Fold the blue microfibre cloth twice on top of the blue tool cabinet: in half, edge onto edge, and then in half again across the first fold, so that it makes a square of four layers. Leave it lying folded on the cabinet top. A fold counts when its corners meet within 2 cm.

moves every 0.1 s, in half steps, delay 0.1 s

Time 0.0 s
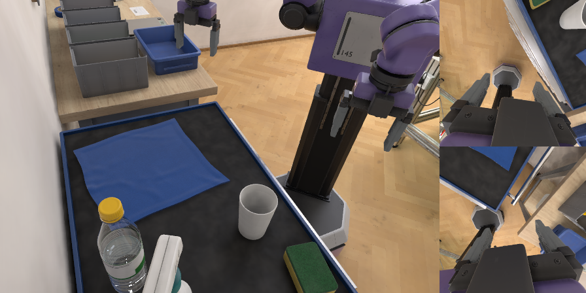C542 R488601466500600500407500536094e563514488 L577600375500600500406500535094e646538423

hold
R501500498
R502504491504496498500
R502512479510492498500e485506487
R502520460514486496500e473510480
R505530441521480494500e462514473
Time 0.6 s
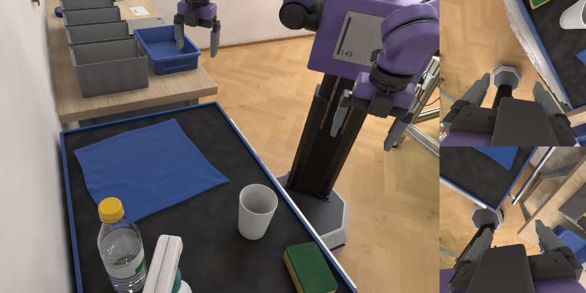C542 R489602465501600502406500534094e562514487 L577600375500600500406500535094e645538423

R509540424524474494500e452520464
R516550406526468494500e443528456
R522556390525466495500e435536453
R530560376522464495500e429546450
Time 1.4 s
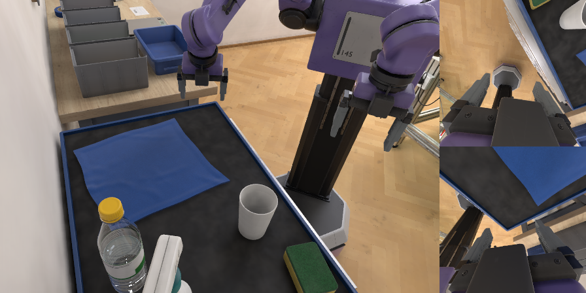C542 R496619430501596529400501499094e541527472 L577600374500600500406500535094e645538423

R528528359485492503500e425580468
R511514370477506502500e429582476
R489504386473518504500e432582487
R464496406472528502500e437580494
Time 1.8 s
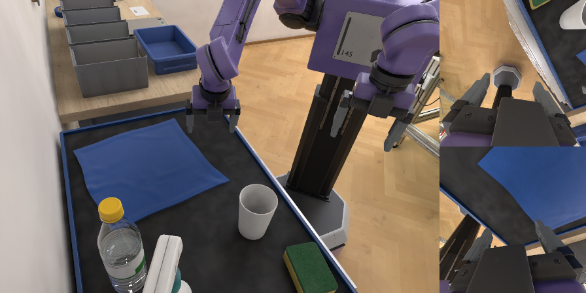C542 R501625405498597524400500492094e528541466 L577600374500600500406500535094e646538423

R442490430473536504500e442576501
R424490454477542502500e449570507
R413492476480546502500e454564511
R409496493483544501500e461554515
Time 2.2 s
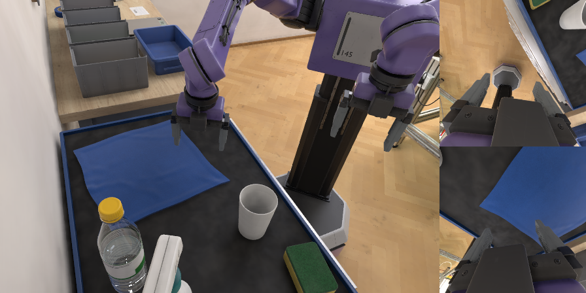C542 R493624391499600510401498512094e518555465 L577600374500600500406500535094e645538423

R414500506486542501500e467546514
R427502514492534501500e476536513
R445504516494526500500e482526511
R466502513497516500500e489514507
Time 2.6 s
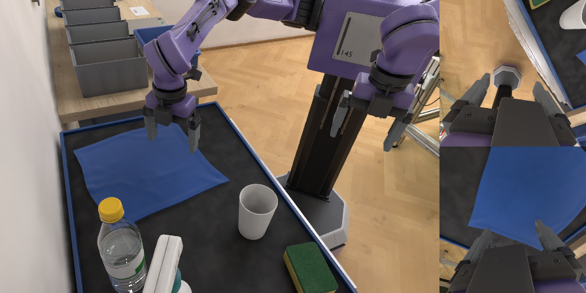C542 R478624391501600501407500537094e512564466 L577600375500600500406500535094e645538423

R483502504499508502500e497506503
R496500502e499502502
hold
hold
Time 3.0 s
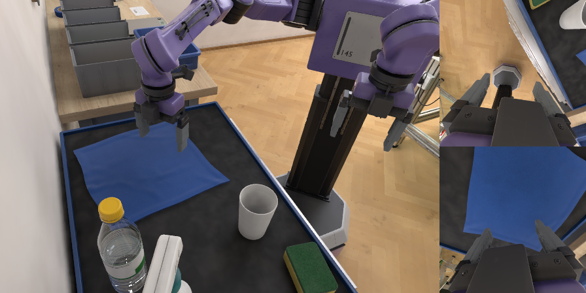C542 R473624392500600500410500543094e511566467 L577600375500600500406500535094e645538423

hold
R503534503
R506566502
R506584505500502500500
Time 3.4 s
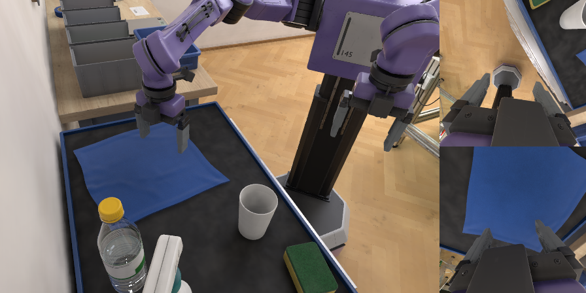C542 R474627392500600500410500543094e511566468 L577600375500600500406500535094e645538423

R503574503
R502556501
R500540500
R500522500
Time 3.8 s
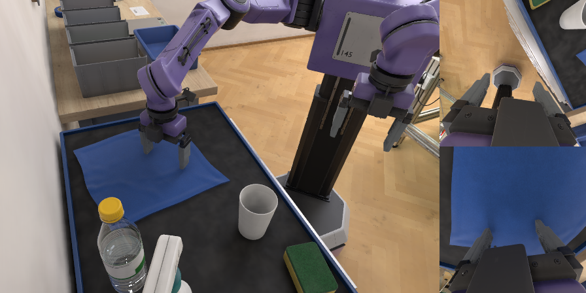C542 R474639393500600500410500544094e509570468 L577600374500600500406500535094e645538423

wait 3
R500504500
R500506500
hold
R500506500
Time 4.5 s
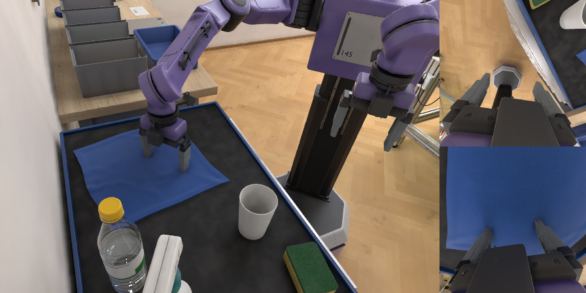C542 R474642393500600500410500544094e509571468 L577600375500600500406500535094e645538423

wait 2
R520504507500504500500 L480508514493508505460
R542504515500508500500 L460516526487518512460
R564504523500514500500e476464547 L445522540481524516460
R575504529501516498500 L443522543480526517483
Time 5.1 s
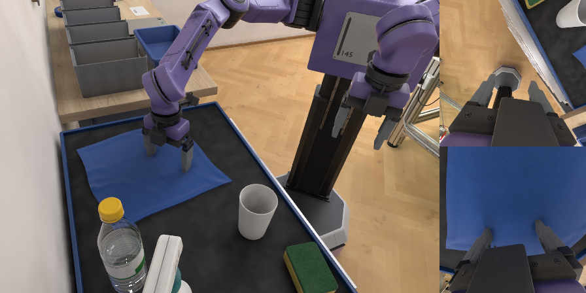C542 R477642393499600500411500546094e508569470 L575602376497600497408499539057e645537425

R579504528501516498500 L440524543480526517500
R576502525501516498500 L439526540479526519500
R561496521501512498500 L439526535479526519500
R541484514500510500500 L439528532479526519500
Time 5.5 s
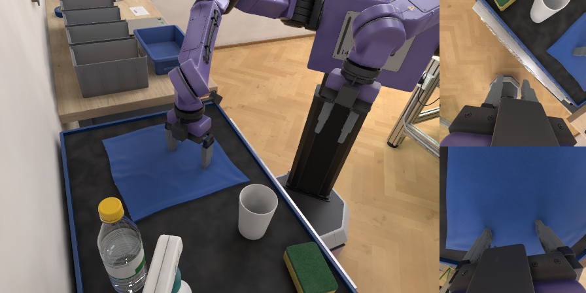C542 R490642398499600499416500554094e505563477 L564606384486598486416495554040e644533429

R518458500496506502500 L437530525480526517500e485506508
R497434482492506506500 L435534521480526517500e487516494
R476436454484508513500 L434536512480526517500e488526480
R460454427478510520500 L435538505480526517500e487530478
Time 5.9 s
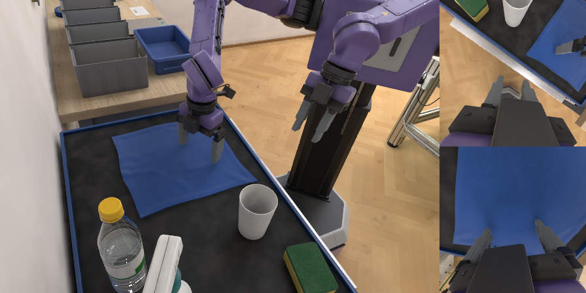C542 R494636399498600497419500558094e505558480 L553611389473594477426495567040e642534432

R449478409471512525500 L436540495480524520500e481534479
R444492402470512527500 L437540488480524520500e481540476
R441500400468512528500 L439542482479526519500
R441500400468512528500 L441542476480526517500
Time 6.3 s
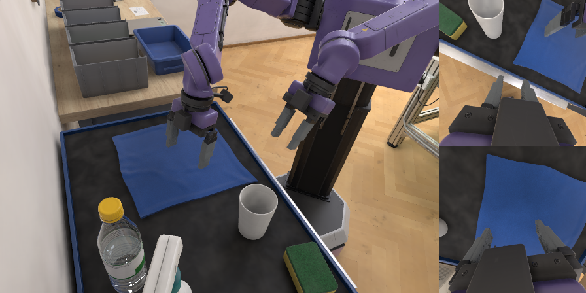C542 R486630385484597483423499564094e508558475 L542618389459587472438496578040e639540428

R444502400468512528500 L442542469483520514500
R444502400468514528500e535542440 L443544465488514511500e472576471
R444502400468512528500 L448540469e475584468
R447502408470512527500 L456534471e479580472
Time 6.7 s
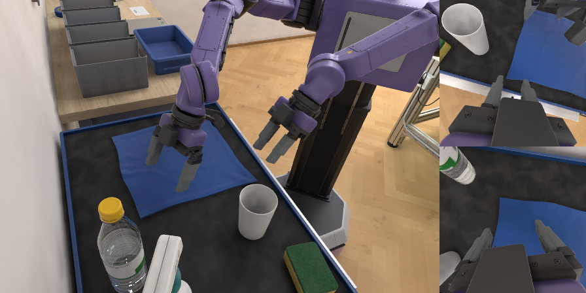C542 R476630367467589468429499570094e514563464 L531626385448580469449500586040e634549424

R465500436479508519500 L473522480e486554486
R485498469488504511500
hold
hold
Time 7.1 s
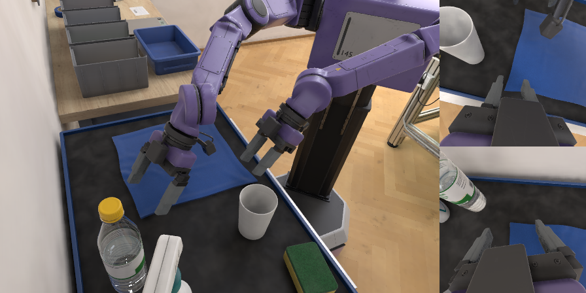C542 R469630355455580459433500574094e521571456 L525630381447579469450500587040e631560420

R500498500
hold
R498502499
hold
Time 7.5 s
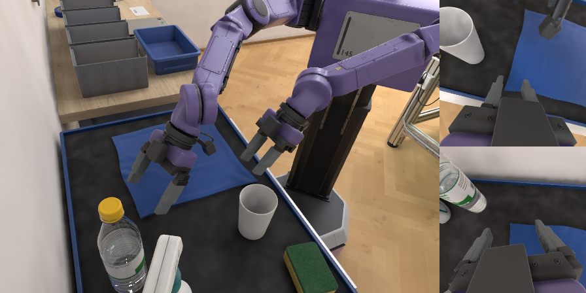C542 R469630355455579459433500574094e521571456 L525630381447579469450500586040e631560420

hold
hold
hold
hold
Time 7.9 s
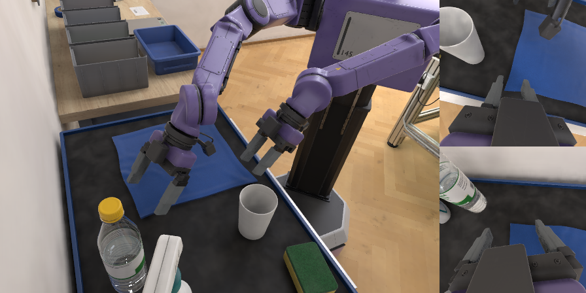C542 R469630355455579458433500574094e521571456 L525630381447579469450500586040e631560420

R496516499496498505460 L494518498
R491532495494498508460 L488534498500498500500e490538497
R490544494494498508460 L487544497e491550492
R491544495496498505483 L490542497e493548489
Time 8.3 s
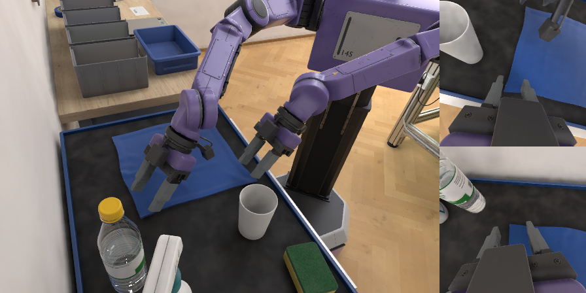C542 R468633355453577456432500573054e520572456 L524634381447579469449500586040e630563420

R495536496 L495536496
R498526499 L498528499
R502514501
R502506501 L502506501
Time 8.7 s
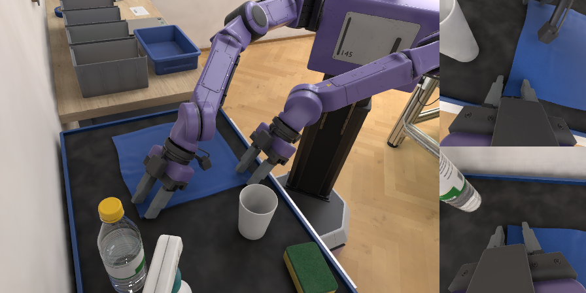C542 R467639354452575455432500573041e521576455 L523640380447579469449500586040e629570419

hold
hold
R498504499500500500496 L500506500501500498496
hold
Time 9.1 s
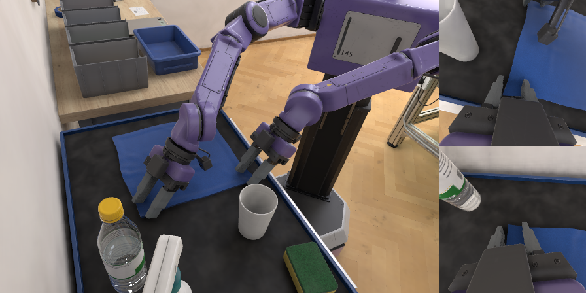C542 R467640354452575455432500573039e521576455 L523640380447578468449500586040e629570419

R498504499500500500496 L500506500500500500496
hold
R500504497498500499496
L500506497500500497496
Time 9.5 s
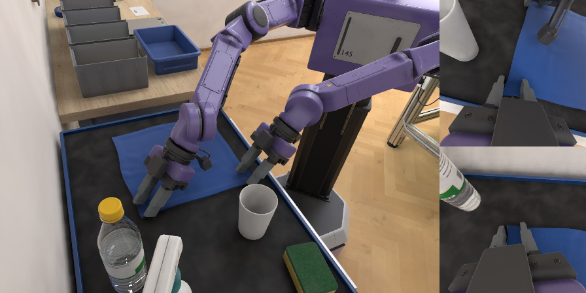C542 R467640354452575455432500573029e521576455 L523640380446578468449499586037e629570419

R500504497501500498496
R501504498501500498500 L500506497500500497496
R501504498501500498496
L501506498498500499496
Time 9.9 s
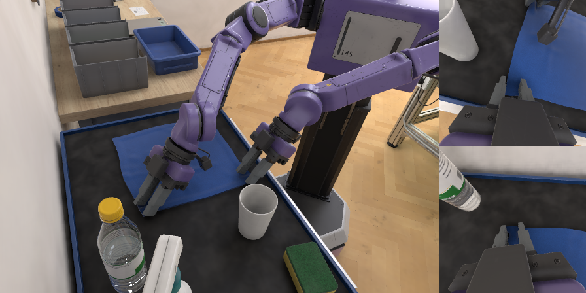C542 R467640354452575455432500573021e521577455 L523640380447579469449500586029e629570419

R498504499500500500496
L501506498501500498496
R498504499500500500496 L501506498501500498500
L500506497501500498496
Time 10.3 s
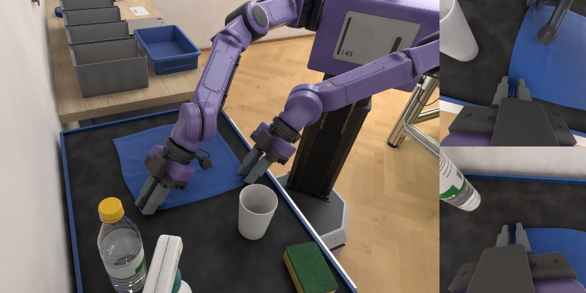C542 R467640354452575455432500573013e521576455 L523640380447578469449499586022e629570419

R500504497500500500496
L500506497498500499496
R500504497500500497497
L501506498498500499496
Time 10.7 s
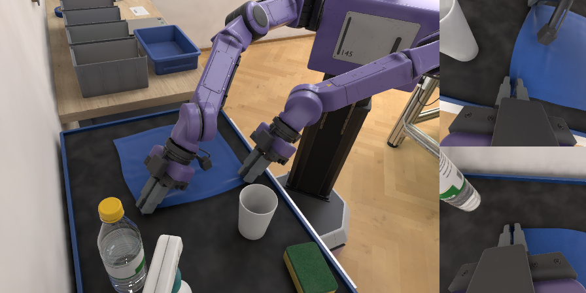C542 R467640354451575455432500573008e521576455 L523640380447578468449500586014e629570419

hold
R498504499500500500500 L501506498501500498497
R498504499500500500497
L500506497501500498497
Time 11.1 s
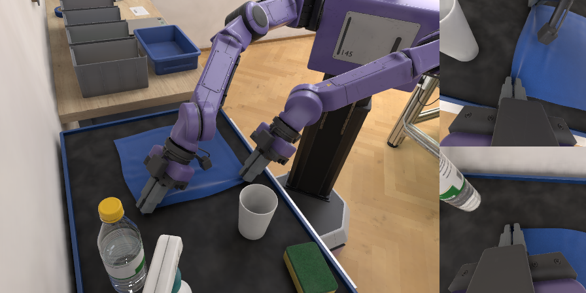C542 R467640354452575455432500573005e521576455 L523640380447578468449500586008e629570419

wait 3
R500504497500500500505
L501506498498500499505
hold
hold
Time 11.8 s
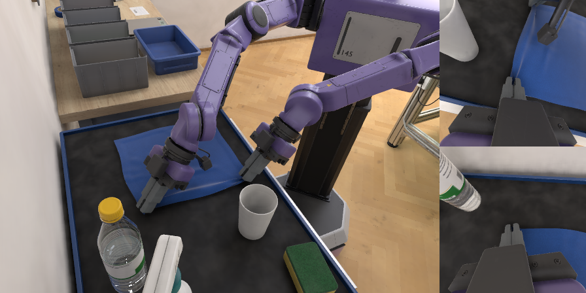C542 R467639354452575455432500573005e521576455 L523640380447578468449500586006e629570419

L500506497501500498500
hold
R498504499
hold
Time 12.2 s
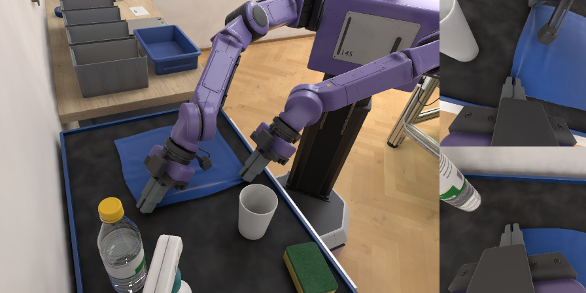C542 R467639354452575455432500573005e521576455 L523640380447578468449500586006e629570419

hold
L501506498
Le506514490
Le512530479
Le518544473
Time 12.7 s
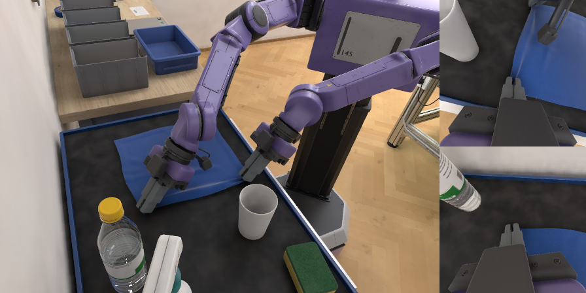C542 R467639354452575455432501573005e521576455 L523640380447578468449500586006e629570419

Le518546476
Le515552479
Le514552483
Re500502500 L498506499e512556489
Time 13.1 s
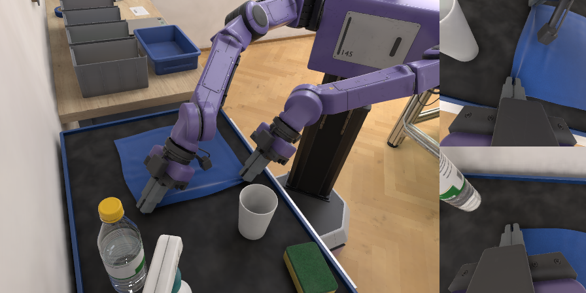C542 R467639354452575455432501573005e521576455 L523640380447579469449500586006e632578415

R497488503503502497500 L497488503499502502500e515538489
R497460510505506494500 L495462509499506504500e514508486
R489434522509510489500 L490436521496510507500e517482486
R483420538509512487500 L486420535497512510500e515466489
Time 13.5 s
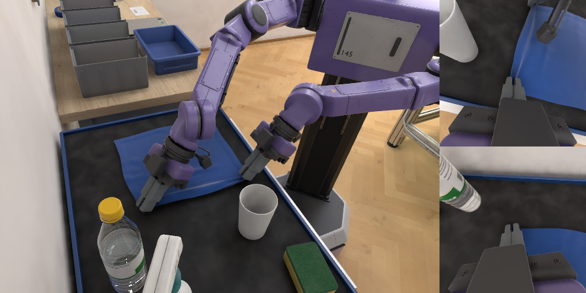C542 R467638354453576456433501574005e520575455 L523638381446578469450500587006e635585412

R476420553510512485500 L479420553495514512500e508466494
R468430565510512485500 L473430563495514512500e500470500
R462442573510512485500 L465442572497514510500e495480506
R457458579510512485500 L461458580497514510500
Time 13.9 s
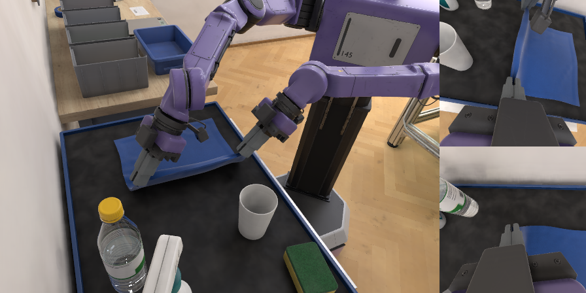C542 R463624362456582464438502578005e517568460 L519624388438573471457499590005e637579411

R456472586510512485500 L459470583497514510500
R455486590510512485500 L459484586495514512500
R454502592510512485500 L459498588495514512500
R453516589512512486500 L460514587495514512500e478514520
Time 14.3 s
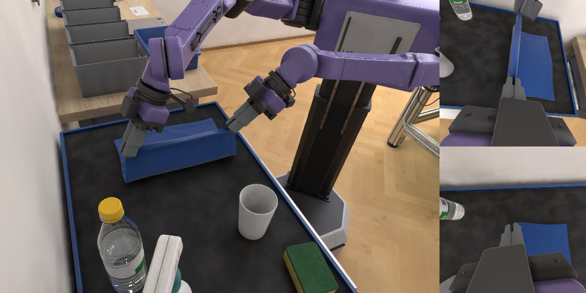C542 R456618377462588471444503583005e511562469 L512618403432569475465499594005e634576414

R462520570509510489500 L469518568497512510500e481516516
L482514540
R493506515503504497500
hold
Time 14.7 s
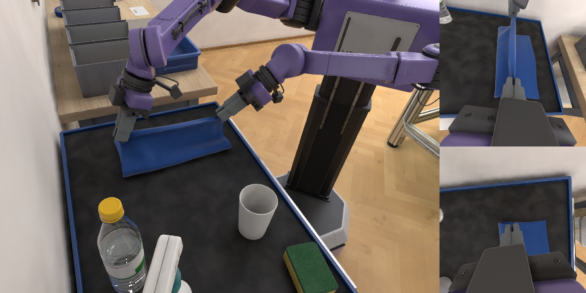C542 R449621389466592478449502586005e506562476 L506620415426564479471499596005e630578417

hold
hold
hold
R497500500
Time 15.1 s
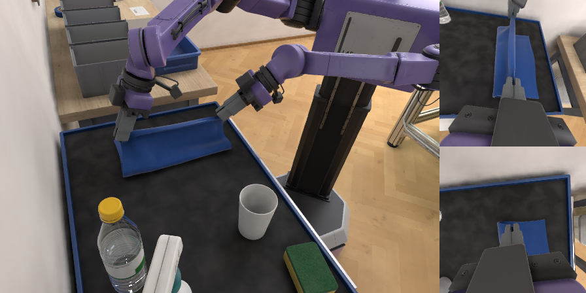C542 R449621389467592479450502586005e506562475 L506620415426564479472499596005e630578417

R497500500
hold
hold
hold
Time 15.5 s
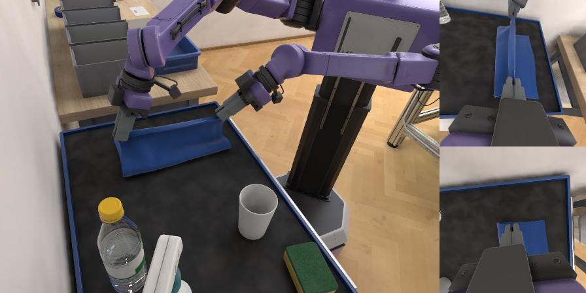C542 R449621390467592479450502586005e506562475 L506620415426564479472499596005e630578417

hold
R485522527504504495500 L488520529499506504500
R473544550506508490500 L477542554497510510500
R466568565510510485500 L470564569497514513500
R469578558510510485500 L473572563496514515500
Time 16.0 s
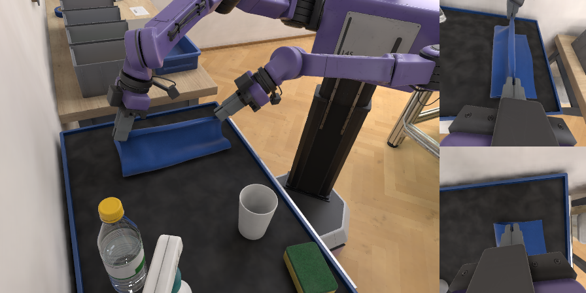C542 R447624393468593481451501587005e505563477 L505623419424562480474499597005e629580418

R479572540509510487500 L481566544495512512500e492548512
R489558522508508491500 L492554528497510510500
R498532509 L501532511
R500514503501502498500 L503514505
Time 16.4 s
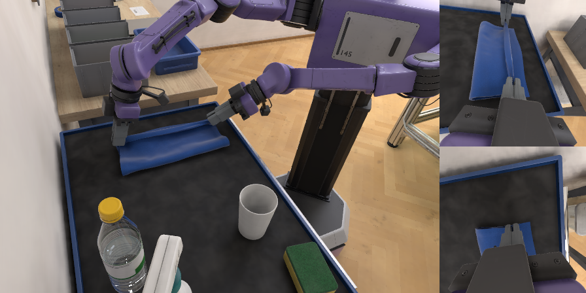C542 R443637402476596488456501590005e504570476 L500635428418555484481500598005e626587421

hold
R499500502
hold
hold
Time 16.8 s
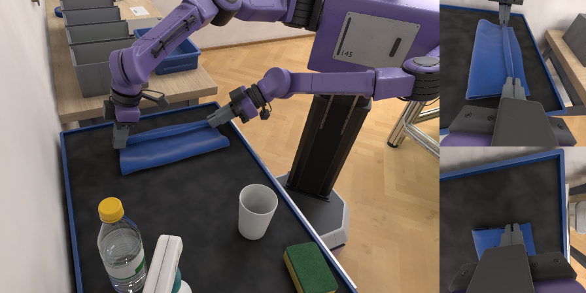C542 R443639402477597489457500590005e504571475 L500636428417554485482500598005e626589421

R501498498500500500536 L503502500500500500535
hold
R500500500
R500500500
